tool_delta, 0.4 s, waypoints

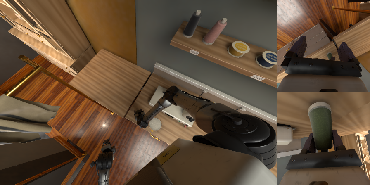R -6 907 152, -21 76 61, -94 0 -33, 47. L -213 769 -129, -19 96 20, -35 -25 90, 94. Base. Head -34 69. Camera 1012, 0 93 36, 100 0 0

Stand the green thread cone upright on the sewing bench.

R501500502500500500483 L500500500 B500500500
